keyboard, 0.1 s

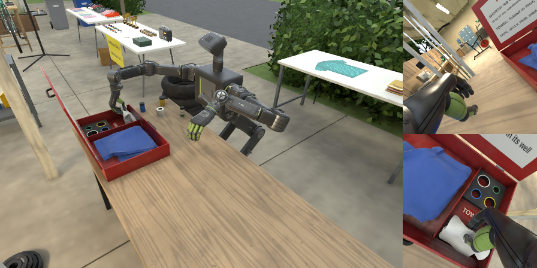R -492 789 1356, 45 87 20, -71 48 -52, 6, tips 16 38 123, 21 60 125, 4 59 125, -13 55 122, -28 56 109. L -33 685 941, -24 94 -24, 65 34 68, 24, tips 15 -27 125, 21 -66 125, 4 -66 125, -12 -67 122, -28 -68 110. Base. Camera 890, 0 58 81, 100 0 0

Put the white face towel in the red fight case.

R> a4 f4 s3 x6 L> x1
